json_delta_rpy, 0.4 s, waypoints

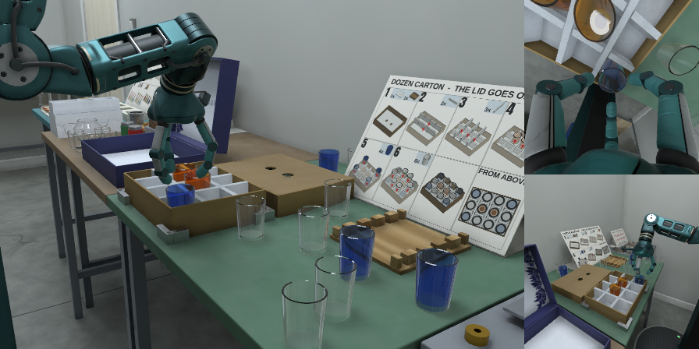R 286 35 120, 0 0 -100, -20 -98 0, 58, tips 0 -38 152, 32 19 152, -32 19 152. Base. Camera -220 -672 363, 69 67 -28, 70 -71 0

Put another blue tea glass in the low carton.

{"arm": {"position": {"x": 0.0, "y": 0.0, "z": 7.9}, "rotation": {"roll": 0.0, "pitch": 0.4, "yaw": -0.4}, "grip": 0.39, "thumb": {"thumb_x": 0.0, "thumb_y": 0.8, "thumb_z": -0.1}, "index": {"index_x": -0.5, "index_y": -0.5, "index_z": -0.1}, "middle": {"middle_x": 0.7, "middle_y": -0.5, "middle_z": -0.1}}, "base": {"forward": -0.4, "left": 0.0, "turn_left": 0.0}}
